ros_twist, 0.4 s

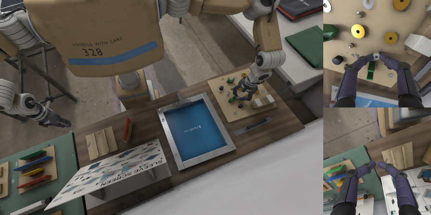R 260 -310 162, 0 0 -100, 20 98 0, 4, tips 0 -11 146, 0 10 146. L 252 583 30, 0 0 -100, 84 54 0, 12, tips 0 13 146, 0 -15 146. Base. Camera 582 132 836, -42 2 -91, 20 98 -7

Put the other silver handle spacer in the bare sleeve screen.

right_twist: {linear: {x: 0.000, y: 0.000, z: 0.000}, angular: {x: 0.00, y: 0.00, z: 0.00}}
right_gripper: {position: 0.005}
right_thumb: {thumb_x: 0.000, thumb_y: 0.000, thumb_z: 0.000}
right_index: {index_x: 0.000, index_y: 0.000, index_z: 0.000}
left_twist: {linear: {x: 0.037, y: -0.069, z: 0.136}, angular: {x: 0.00, y: 0.00, z: 0.00}}
left_gripper: {position: 0.000}
left_thumb: {thumb_x: 0.000, thumb_y: 0.000, thumb_z: 0.000}
left_index: {index_x: 0.000, index_y: 0.000, index_z: 0.000}
cmd_vel: {linear: {x: 0.000, y: 0.000}, angular: {z: 0.000}}
